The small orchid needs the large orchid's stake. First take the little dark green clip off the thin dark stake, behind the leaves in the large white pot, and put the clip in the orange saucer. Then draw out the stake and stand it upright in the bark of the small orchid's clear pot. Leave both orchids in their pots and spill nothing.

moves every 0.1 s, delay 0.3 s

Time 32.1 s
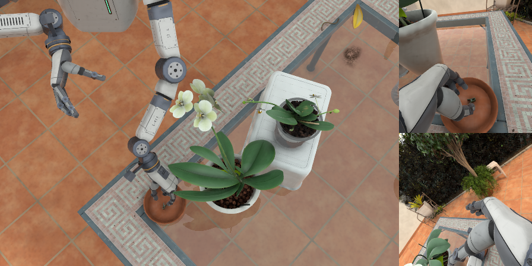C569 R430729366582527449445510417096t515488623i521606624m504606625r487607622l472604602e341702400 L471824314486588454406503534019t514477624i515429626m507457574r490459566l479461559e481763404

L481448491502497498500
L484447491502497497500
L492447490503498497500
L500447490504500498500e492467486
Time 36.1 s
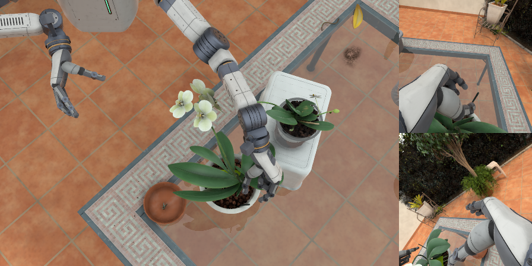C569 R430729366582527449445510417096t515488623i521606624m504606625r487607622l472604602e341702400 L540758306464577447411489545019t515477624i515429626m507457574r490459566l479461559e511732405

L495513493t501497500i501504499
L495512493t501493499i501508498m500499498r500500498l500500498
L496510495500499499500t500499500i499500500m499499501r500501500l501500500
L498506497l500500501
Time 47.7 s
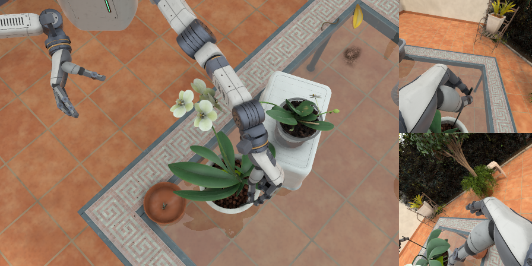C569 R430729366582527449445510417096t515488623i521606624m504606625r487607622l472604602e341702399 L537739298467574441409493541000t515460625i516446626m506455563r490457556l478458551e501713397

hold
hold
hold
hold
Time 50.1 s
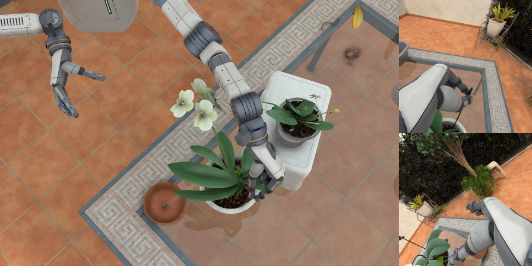C569 R430729366582527449445510417096t515488623i521606624m504606625r487607622l472604602e341703400 L537730300470573438408495539000t515460625i516446626m506455563r490457556l478458551e505718400

L498458511497496499500
L504459514497495499500
L512462518497494499500
L523468522498494499500
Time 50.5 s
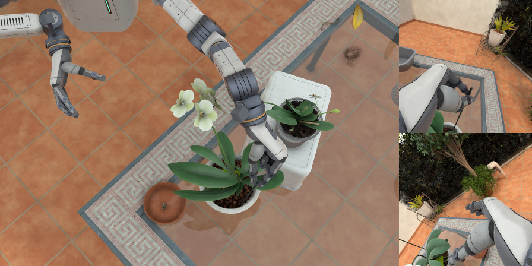C569 R430729366582527449445510417096t515488623i521606624m504606625r487607622l472604602e341703400 L536711305475569432406499534000t515460625i516446626m506455563r490457556l478458551e507714402

L531472525498493500500
L536476528499492500500
L536478528499492499500
L537479530499492499500
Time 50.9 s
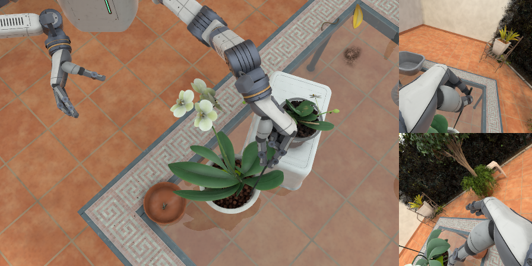C569 R430729366582527449445510417096t515488623i521606624m504606625r487607622l472604602e341703400 L541694312482567428403502526000t515460625i516446626m506455563r490457556l478458551e508706404

L535480531499493500500
L530483530500494500500
L524486529500495500500
L520487529500496501500
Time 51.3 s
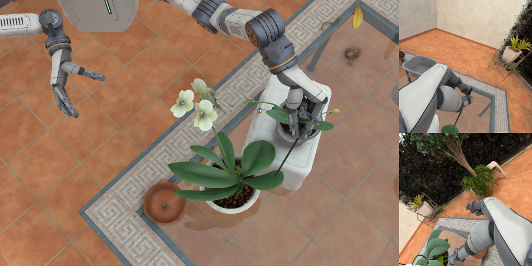C569 R430729366582527449445510417096t515488623i521606624m504606625r487607622l472604602e341703400 L557684325491565425401503514000t515460625i516446626m506455563r490457556l478458551e511700409

L519489530501497501500
L517490531501497501500
L516490532501497501500
L514492527t501492497i502511496
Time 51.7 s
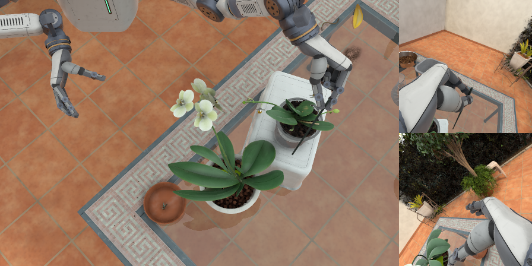C569 R430729366582527449445510417096t515488623i521606624m504606625r487607622l472604602e341703400 L568677338496565424400502506000t515460625i516446626m506455563r490457556l478458551e514695415

L511494521501499500500
L506496511501499500500
hold
hold
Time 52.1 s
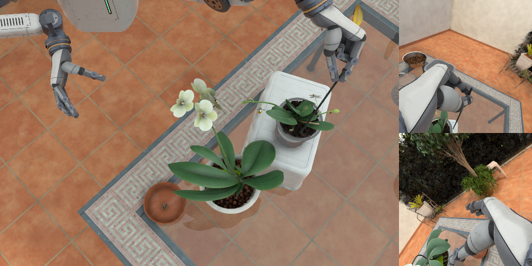C569 R430729366582527449445510417096t515488623i521606624m504606625r487607622l472604602e341703400 L575673351498566425400500503000t515461625i516446626m506455563r490457556l478458551e517693420

hold
L499503502
L497505505e511516504
L498508507
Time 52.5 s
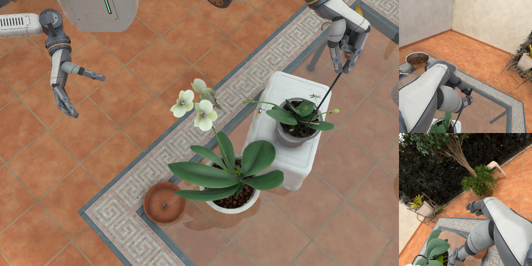C569 R430729366582527449445510417096t515488623i521606624m504606625r487607622l472604602e341703400 L576672354499567425400500502000t515461624i517447626m506455563r490457556l478458551e517691421

L497511508
L497513506
L499514504
L500515502
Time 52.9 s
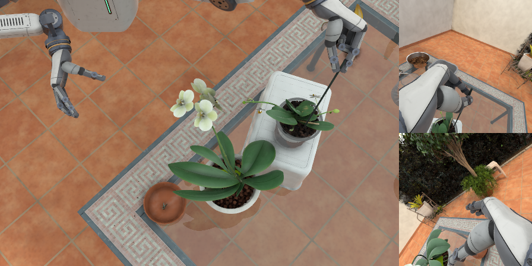C569 R430729366582527449445510417096t515488623i521606624m504606625r487607622l472604602e341703400 L576674356499567425400501502000t515461624i517447626m506455563r490457556l478458551e521696423

L500515501
L500513500
L499511500
L500508500
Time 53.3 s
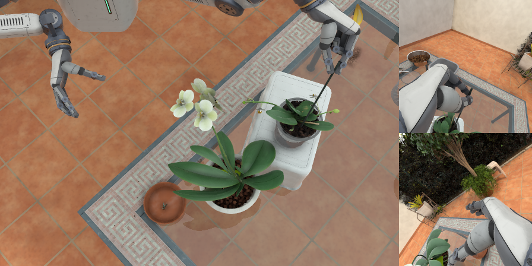C569 R430729366582527449445510417096t515488623i521606624m504606625r487607622l472604602e341703400 L575681358499567425400500502000t515461624i517447626m506455563r490457556l478458551e525705425

L500506500
L500505500
L500505500
L500505500
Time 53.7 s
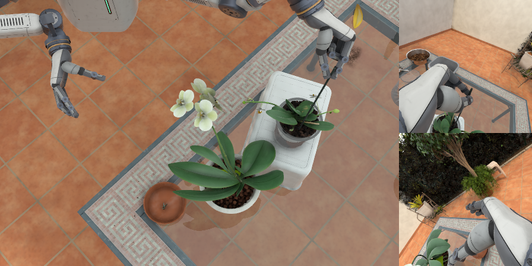C569 R430729366582527449445510417096t515488623i521606624m504606625r487607622l472604602e341703400 L575686358499567425400500502000t515461624i517447626m506455563r490457556l478458551e528710427

L500505500
L500505500
L500504500
L500504500
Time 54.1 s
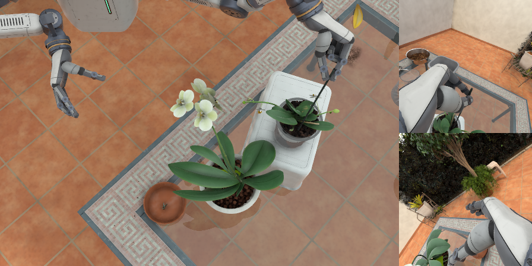C569 R430729366582527449445510417096t515488623i521606624m504606625r487607622l472604602e341703400 L575688357499567425400500502000t515461624i517447626m506455563r490457556l478458551e528711428

L500504500
L500503500
hold
hold
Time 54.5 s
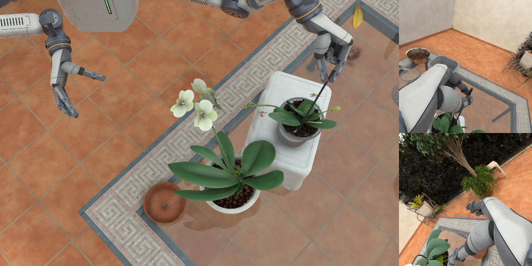C569 R430729366582527449445510417096t515488623i521606624m504606625r487607622l472604602e341703400 L575690357499567425400500502000t515461624i517447626m506455563r490457556l478458551e529713429

hold
hold
hold
hold
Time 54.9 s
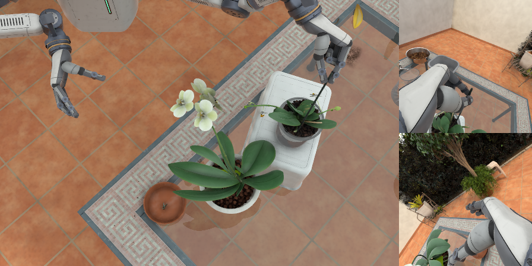C569 R430729366582527449445510417096t515488623i521606624m504606625r487607622l472604602e341703400 L575690357499567425400500502000t515461624i517447626m506455563r490457556l478458551e529714430

hold
hold
hold
hold
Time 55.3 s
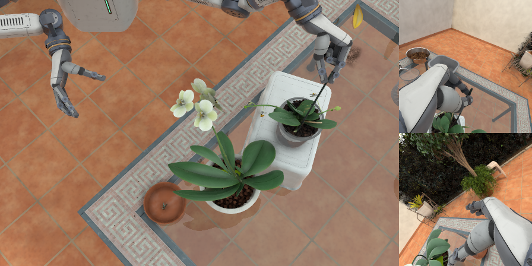C569 R430729366582527449445510417096t515488623i521606624m504606625r487607622l472604602e341703400 L575690357499567425400500502000t515461624i517447626m506455563r490457556l478458551e529714430

hold
hold
hold
hold
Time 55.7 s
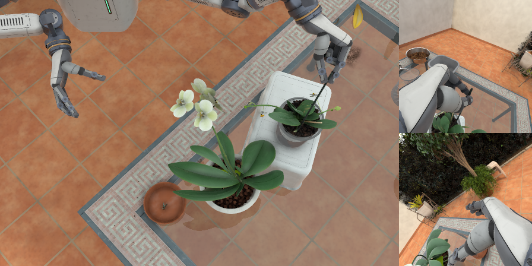C569 R430729366582527449445510417096t515488623i521606624m504606625r487607622l472604602e341703400 L575690357499567425400500502000t515461624i517447626m506455563r490457556l478458551e529714430

hold
hold
hold
hold
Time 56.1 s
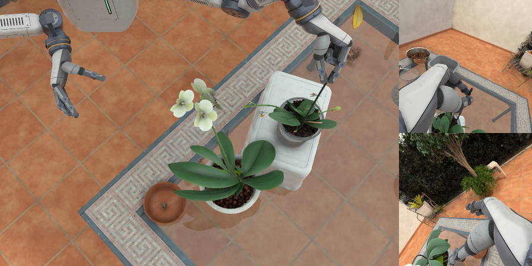C569 R430729366582527449445510417096t515488623i521606624m504606625r487607622l472604602e341703400 L575690357499567425400500502000t515461624i517447626m506455563r490457556l478458551e529714430

hold
hold
hold
hold
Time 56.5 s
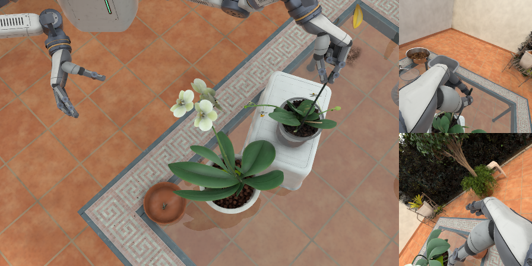C569 R430729366582527449445510417096t515488623i521606624m504606625r487607622l472604602e341703400 L575690357499567425400500502000t515461624i517447626m506455563r490457556l478458551e529714430

hold
hold
hold
hold
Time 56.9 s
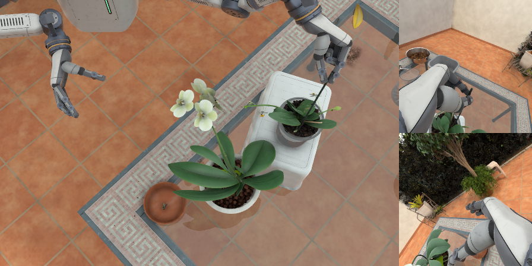C569 R430729366582527449445510417096t515488623i521606624m504606625r487607622l472604602e341703400 L575690357499567425400500502000t515461624i517447626m506455563r490457556l478458551e529714430

hold
hold
hold
hold
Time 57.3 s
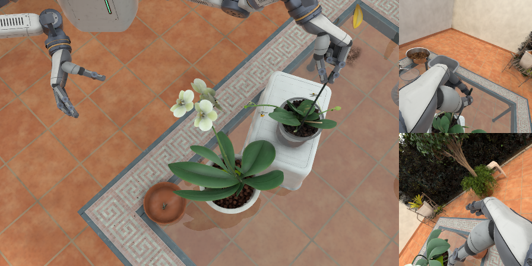C569 R430729366582527449445510417096t515488623i521606624m504606625r487607622l472604602e341703400 L575690357499567425400500502000t515461624i517447626m506455563r490457556l478458551e529714430

hold
hold
hold
hold
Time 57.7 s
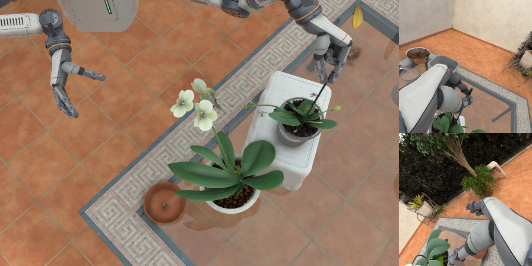C569 R430729366582527449445510417096t515488623i521606624m504606625r487607622l472604602e341703400 L575690357499567425400500502000t515461624i517447626m506455563r490457556l478458551e529714430

Lt502490497i501509497
hold
hold
hold
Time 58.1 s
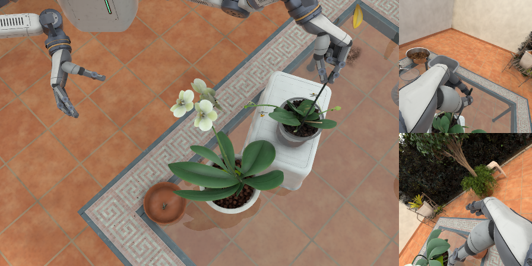C569 R430729366582527449445510417096t515488623i521606624m504606625r487607622l472604602e341703400 L575690357499567425400500502000t515461624i517447626m506455563r490457556l478458551e529714430

hold
hold
hold
hold
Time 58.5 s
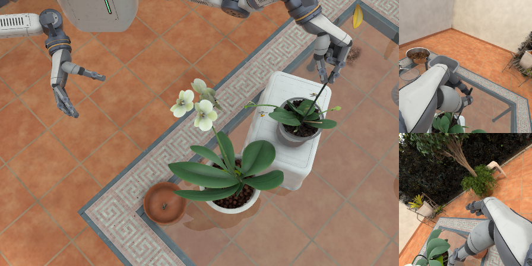C569 R430729366582527449445510417096t515488623i521606624m504606625r487607622l472604602e341703400 L575690357499567425400500502000t515461624i516446626m506455563r490457556l478458551e529714430

hold
hold
hold
hold
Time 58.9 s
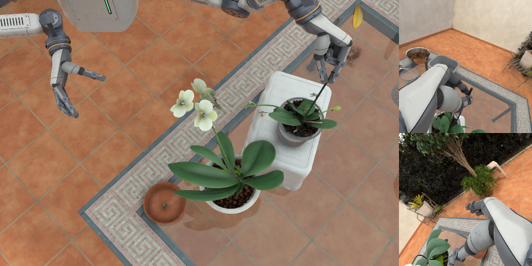C569 R430729366582527449445510417096t515488623i521606624m504606625r487607622l472604602e341703400 L575690357499567425400500502000t515461624i516446626m506455563r490457556l478458551e529714430

hold
hold
hold
hold
